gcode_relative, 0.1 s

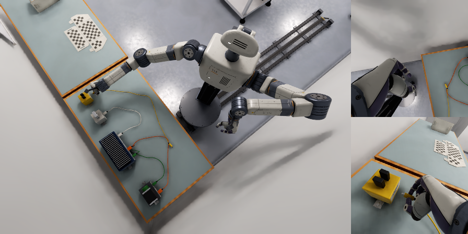R 501 -769 33, 36 -5 -93, -45 -89 -12, 1, tips 18 34 106, 19 56 108, 6 45 63, -10 43 56, -22 42 51. L 419 125 406, 20 -47 -86, -14 -88 45, 13, tips 15 -27 124, 15 -67 126, 7 -43 74, -10 -40 66, -21 -39 59. Base. Camera 729 -51 1450, -24 -7 -97, -45 89 5

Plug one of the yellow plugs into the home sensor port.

T1 G91 G1 X-0.4 Y0.6 Z-0.8 A0.0 B0.0 C0.0 S0.0
T2 G91 G1 X0.0 Y0.0 Z0.0 A0.0 B0.0 C0.0 S12.1
